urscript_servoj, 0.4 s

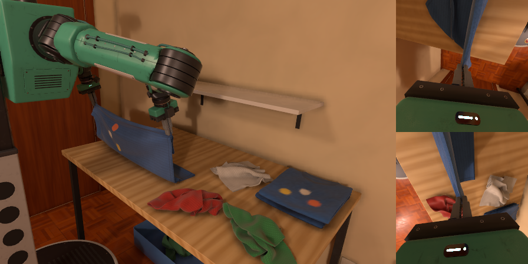R joints 56 76 -81 137 53 -73 -24, 411 -323 244, 26 -1 -96, 96 0 26, 4. L joints 62 75 -86 137 54 -74 -23, 409 317 247, 25 1 -97, -97 0 -25, 3. Torso joints 779. Base. Camera -249 -1100 584, 69 65 -32, 69 -72 4
servoj([0.9783, 1.3309, -1.4054, 2.3900, 0.9213, -1.2794, -0.4237]) # right
rq_move(246) # right
servoj([1.0771, 1.3150, -1.4979, 2.3921, 0.9475, -1.2879, -0.4053]) # left
rq_move(248) # left
set_torso([0.779])
set_base([0.000, 0.000, 0.0000])

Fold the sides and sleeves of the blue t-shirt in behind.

servoj([0.9592, 1.3319, -1.4173, 2.3928, 0.9043, -1.2768, -0.4156]) # right
rq_move(249) # right
servoj([1.0581, 1.3191, -1.5086, 2.3945, 0.9387, -1.2800, -0.4016]) # left
rq_move(249) # left
set_base([0.000, 0.000, -0.0001])
